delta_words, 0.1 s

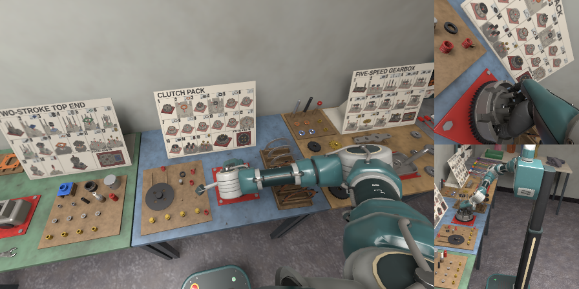R 70 668 336, 34 94 6, -16 0 99, 50, tips 15 5 125, 15 95 126, 6 45 63, -10 43 56, -22 42 51. Base. Head -11 53. Camera 1525, 0 80 60, 100 0 0

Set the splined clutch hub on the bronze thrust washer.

R right 1 down 1 close 14t501500500i501500500m500500500r500500500l500500500 B500500500
